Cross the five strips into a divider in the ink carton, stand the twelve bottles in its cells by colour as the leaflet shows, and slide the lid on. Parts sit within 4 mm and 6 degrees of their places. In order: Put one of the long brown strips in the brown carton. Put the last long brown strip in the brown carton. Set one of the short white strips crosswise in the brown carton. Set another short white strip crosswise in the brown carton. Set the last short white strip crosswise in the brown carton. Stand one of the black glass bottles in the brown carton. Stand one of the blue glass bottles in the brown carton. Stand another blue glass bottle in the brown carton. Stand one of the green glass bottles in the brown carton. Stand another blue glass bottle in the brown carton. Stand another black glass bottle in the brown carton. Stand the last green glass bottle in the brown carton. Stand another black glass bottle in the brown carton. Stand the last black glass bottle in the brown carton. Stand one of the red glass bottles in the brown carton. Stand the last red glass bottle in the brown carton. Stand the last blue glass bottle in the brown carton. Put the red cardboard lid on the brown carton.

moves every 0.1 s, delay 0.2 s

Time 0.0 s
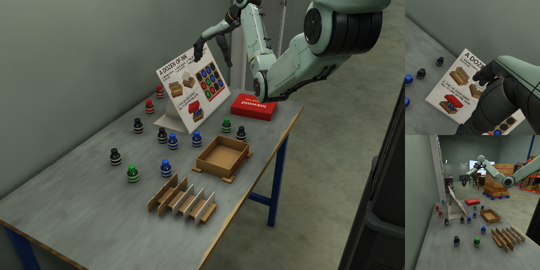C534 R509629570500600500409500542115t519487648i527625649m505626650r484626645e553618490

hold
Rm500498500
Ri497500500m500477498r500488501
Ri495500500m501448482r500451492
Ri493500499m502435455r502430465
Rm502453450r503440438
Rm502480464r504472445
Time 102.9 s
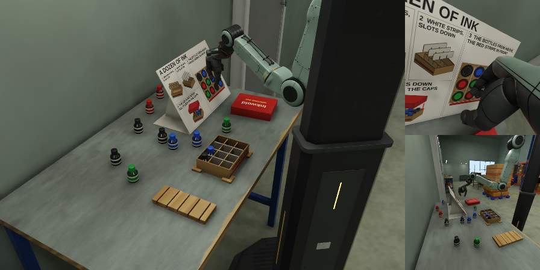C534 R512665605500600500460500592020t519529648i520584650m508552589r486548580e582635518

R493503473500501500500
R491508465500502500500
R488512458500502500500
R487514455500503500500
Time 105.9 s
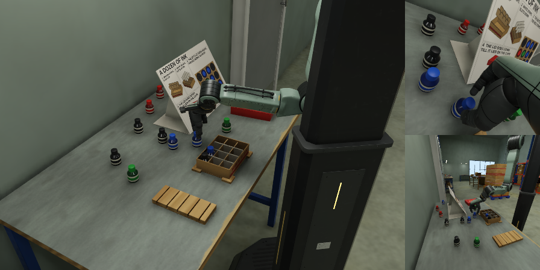C534 R492691539500600500472500596020t519529648i520584650m508552589r486548580e591637505

Rt500504500i500496500
Rt500504500i500496500
Ri500496500
Rt500503500i501496500
Rt500504500i501496500
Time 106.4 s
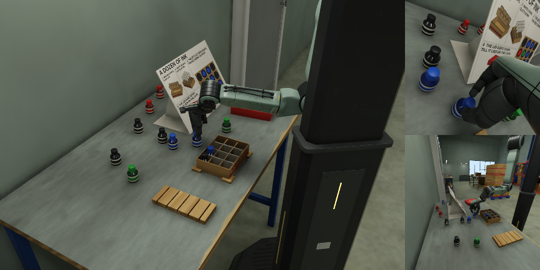C534 R492692539500600500472500596012t520534649i520579650m508552589r486548580e591637505

Rt500499500i501496500
Rt500503499i500497499
Rt501509497i501492497m500500497r500500497
R500498500t502516496i502488496m500500496r500500496
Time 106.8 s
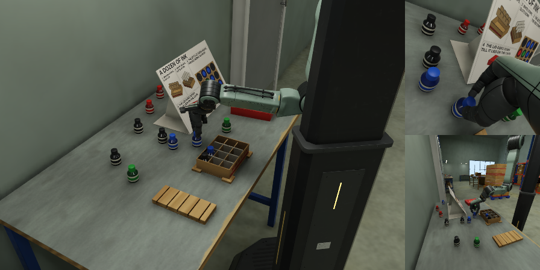C534 R492692539500600500472500596009t520536649i521576650m508552589r486548580e591637505

R500489500i502487496
R501478499m500500496r500500497
R504471497m500500496r500500497
R507470493500500499500m500500496r500500497
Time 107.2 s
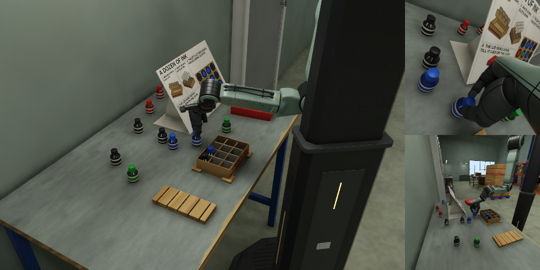C534 R492690539500600500472500596007t520538648i522575650m508552586r486548576e591637505

R512477488m500500496r500501497
R518485483m500500496r500501497
R525491478
R529494474m500501497r500501497
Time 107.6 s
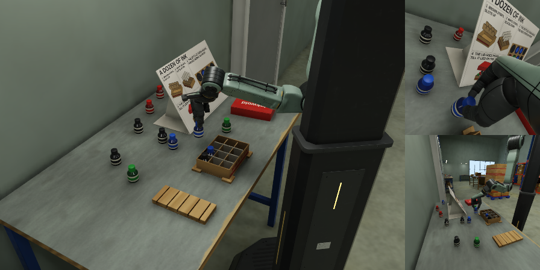C534 R496678536500600500472500596007t520538648i521575649m508552581r486549572e593637505

R527496475
R522498479
R514504487m500501499r500502498
R507508493
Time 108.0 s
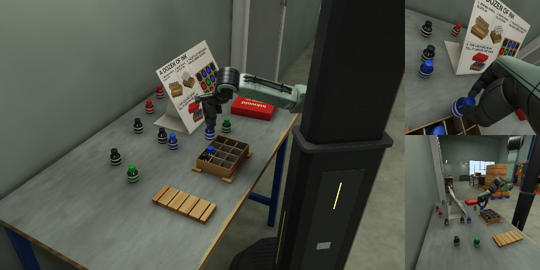C534 R507674525500600500472500596007t520538648i521575649m508553577r486550569e603636506

R503506497
R501502499
hold
hold
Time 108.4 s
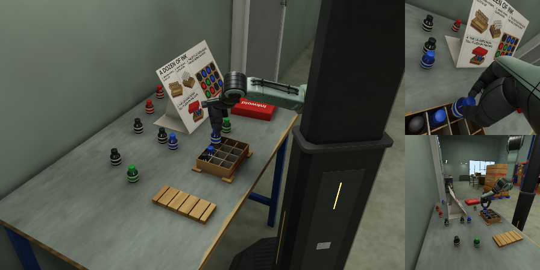C534 R511676521500600500472500596008t520538648i521575649m508554576r486552567e607636507

R500504499
R500508498501500500500
R500509499
R500510499
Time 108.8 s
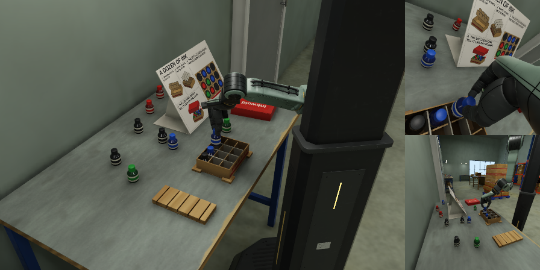C534 R511678521501600500472500596008t520538648i521575649m508554576r486552567e607636507

R500512500
R501513500
R501514500
R500514500
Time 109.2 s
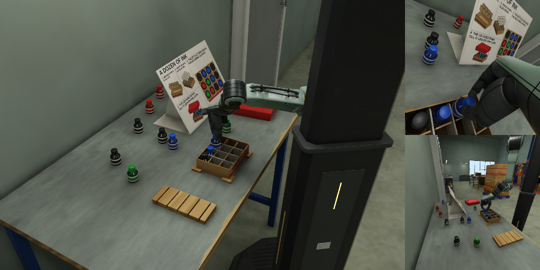C534 R511683521501600501472500596008t520538648i521575649m508554576r486552567e607636507

R500514500
R500513500
R500507500
R500502500
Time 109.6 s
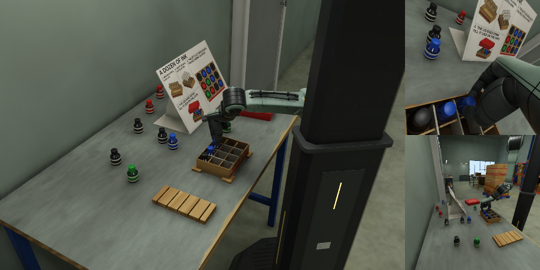C534 R511689521501600501472500596008t520538648i521575649m508554576r486552567e608636507

hold
hold
R500500500t502510497i501490497
Rt500504499i500497499
Rt500499500i500501500
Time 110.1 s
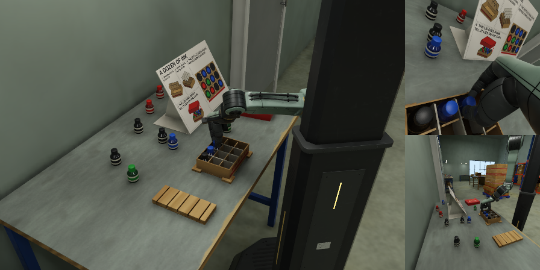C534 R511691521501600501472500596008t520538648i521575649m508554576r486552567e608636507

hold
Rt500499500
Rt500499500i500501500
Rt500497500i500503500
R500499500t500493500i499506500m500499503r500498504
R501490501m500500507r500497507
R501480505500501500500t500496500m500500507r500497508
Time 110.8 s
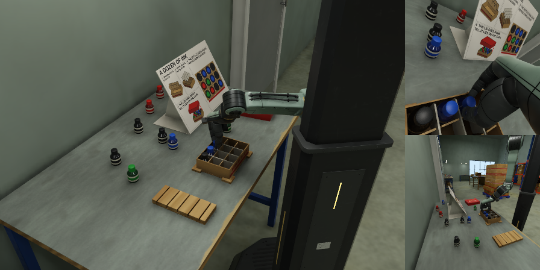C534 R511691521501600501472500596012t519535648i521578650m508554576r486552567e608636507

R504480515500504500500m500500507r500498507
R508486526500507500500m500500503r500499505
R511493538500510500500m500500503r500500504
R513499547500513500500m500500503
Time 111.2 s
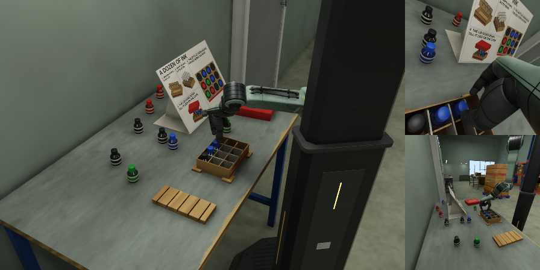C534 R512684524500600500475500597020t519529648i520583650m508554584r486548576e609636507

R515502551501514500500
R515502552501514500500
R514502548501514500500m500499502
R512503543502512500500
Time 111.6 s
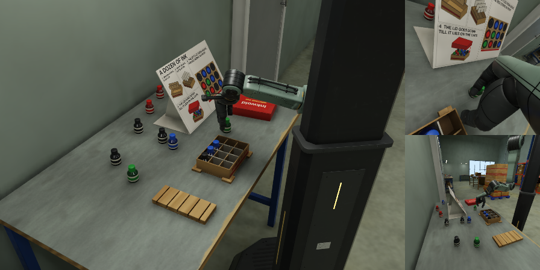C534 R518683543500600499493501600020t519529648i520583650m508553588r486548579e609636503

R509505532502508500500
R506507521
R503505510
R501502503501501500500
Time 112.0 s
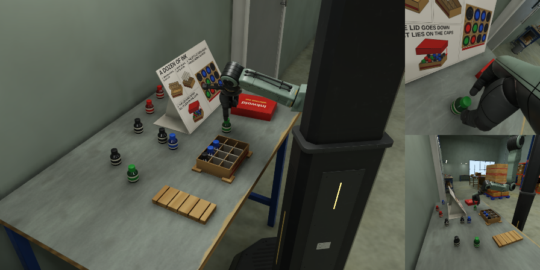C534 R523684562500600499510501599020t519529648i520583650m508552589r486548579e604636500

R500500500
hold
R499501500
R500506500
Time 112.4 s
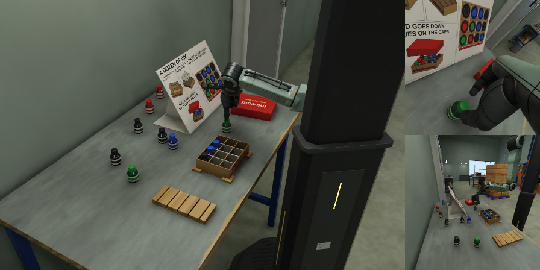C534 R524685565500600500511500599020t519529648i520583650m508552589r486548579e604636500

R500511500
R500513500
R500512500
R500507500500500499500
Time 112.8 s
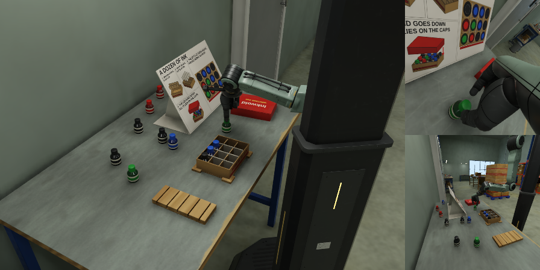C534 R524688565500600500511500599020t519529648i520583650m508552589r486548579e604636500

hold
hold
hold
Rt500503500i500498500
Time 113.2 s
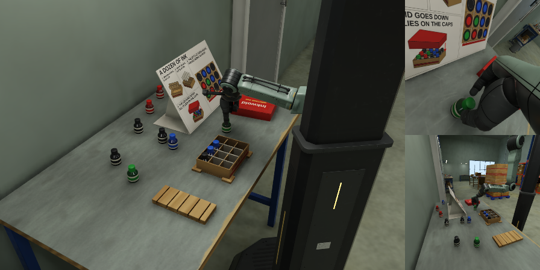C534 R524691565501600500511500599020t519529648i520583650m508552589r486548579e604636500

R500501500t500505500i500496500
hold
Rt500504500i500496500
Rt500504500i500496500
Ri500496500
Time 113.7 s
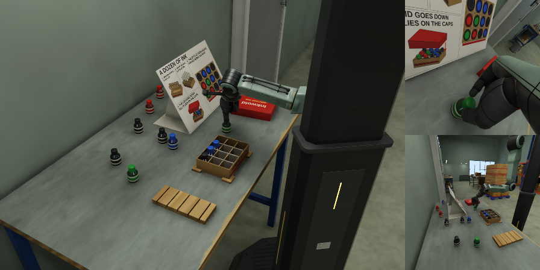C534 R524692565501600500511500599014t519533648i520580650m508552589r486548579e604636500

Rt500504500i500496500
Rt500499500i501496500
Rt500503499i500497499
Rt501509498i501492498m500500497r500500497
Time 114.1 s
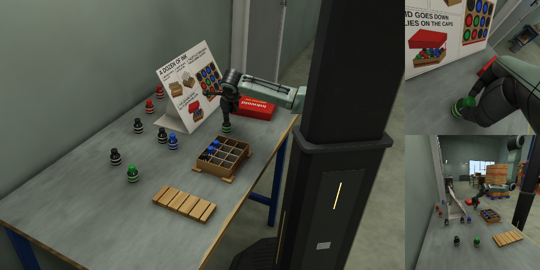C534 R524691565501600500511500599009t520536649i521577650m508552589r486548579e604636500

Rt502516496i502488496m500499496r500500496
R500498500i502487496
R500489499t501515496i502486496m500500496r500500497
R500478498500499500500m500500496r500500497
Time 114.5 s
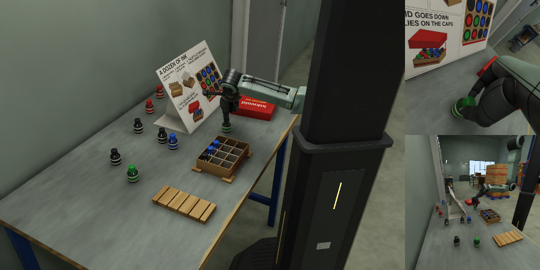C534 R524691565501600500511500599007t520537648i521575650m508552586r486548576e604636500

R499469495500497500500m500500496r500500497
R499465490500495500500m500500496r500501497
R498468482500494500500m500500496r500501497
R496475474500493500500
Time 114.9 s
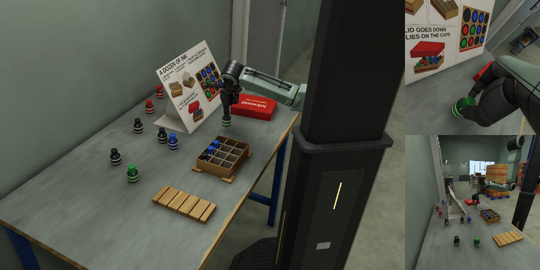C534 R524681563500600500508500600007t520538649i521575650m508552582r486549573e604636500

R495485465500493500500m500501497r500501497
R494493458499492499500
R493497453499491499500
R493499451499491500500m500501498r500502498
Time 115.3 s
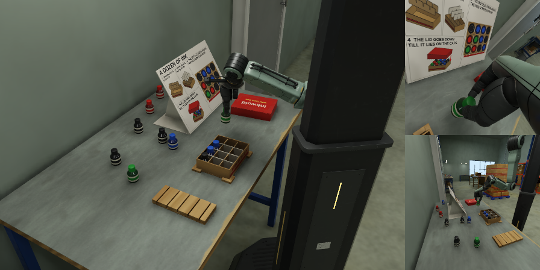C534 R522671550500600501498499600007t520538649i521575650m508553578r486550569e608636501

R493499450499491500500
R493499451498491500500
R493499452498491500500
R494501453498492499500
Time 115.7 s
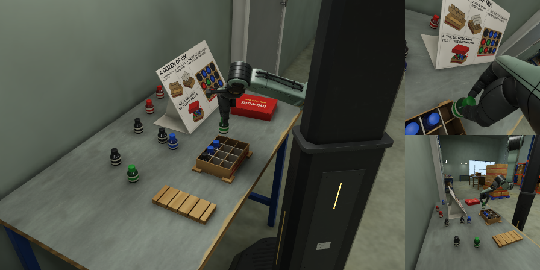C534 R519670528500600502484498599008t520538649i521575650m508554576r486552567e611635506

R495506461498494499500
R495511470499496500500
R497515482499497500500
R499515492
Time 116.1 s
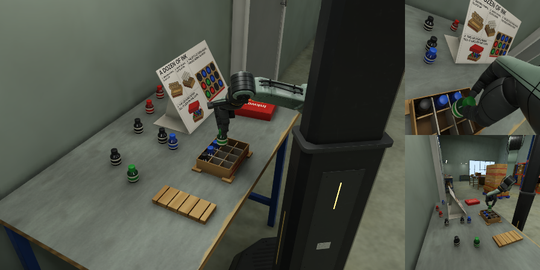C534 R516672510500600501474499596008t520538649i521575650m508554575r486552567e607636509

R500510498
hold
hold
hold
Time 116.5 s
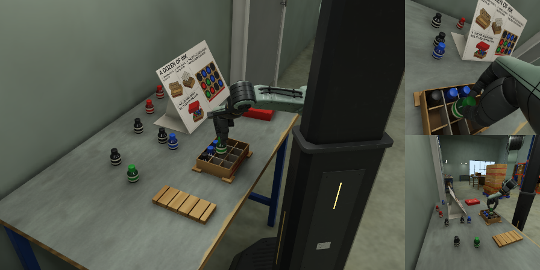C534 R515677506500600501472499596008t520538649i521575650m508554575r486552567e606636510

R501504499500500501500
R501508498
R500509499501500501500
R500509500
